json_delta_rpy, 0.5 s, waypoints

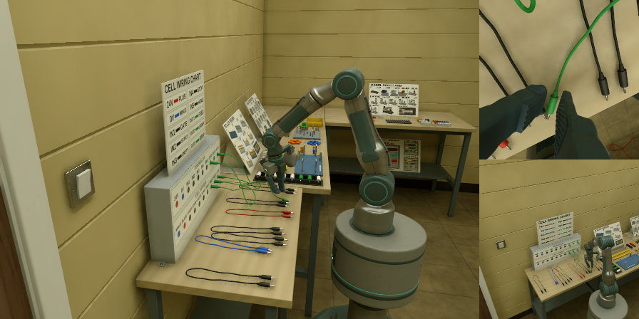R 421 -69 51, -17 -11 -98, -57 -80 19, 17. Base. Camera 125 1365 716, 30 -89 -34, -95 -32 0

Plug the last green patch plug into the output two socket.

{"arm": {"position": {"x": -9.4, "y": -8.7, "z": -33.4}, "rotation": {"roll": 0.0, "pitch": 0.0, "yaw": 0.1}}, "base": {"forward": -0.1, "left": 0.0, "turn_left": 0.0}}
